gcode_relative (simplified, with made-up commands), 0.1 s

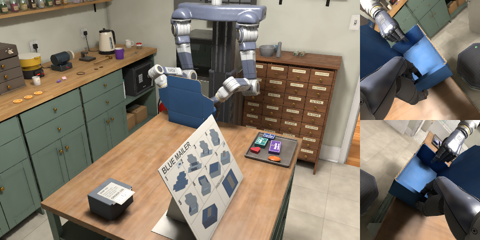R 379 -95 933, 0 1 -100, 5 100 1, 0, tips 17 45 123, 17 62 123, 7 45 62, -11 43 56, -22 42 51. L 390 140 935, 0 0 -100, 6 100 0, 20, tips 15 -23 124, 15 -71 125, 6 -43 73, -10 -41 66, -22 -39 60. Base. Camera 1812 741 1685, -78 -44 -45, -48 88 -2

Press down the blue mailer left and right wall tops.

T2 G91 G1 X0.0 Y0.0 Z0.0 A0.0 B0.0 C0.0 S16.2
T2 M100 (thumb) -0.3 -3.5 0.0
T2 M100 (index) 0.1 3.8 0.0
